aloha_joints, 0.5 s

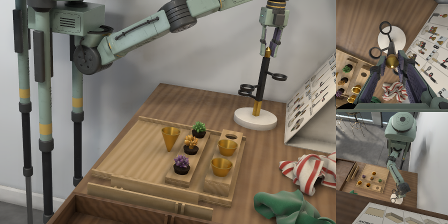R joints 14 123 -97 42 118 -109 96, 830 112 274, 0 0 -100, 90 43 0, 25. Torso joints 621. Base. Camera 771 -1388 619, -17 91 -39, 97 22 9
[0.236, 2.154, -1.697, 0.739, 2.064, -1.910, 1.676, 0.21, 0.621, 0.000, 0.000, 0.000]

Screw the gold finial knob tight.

[0.229, 2.159, -1.720, 0.733, 2.080, -1.907, 2.536, 0.16, 0.621, 0.000, 0.000, 0.000]
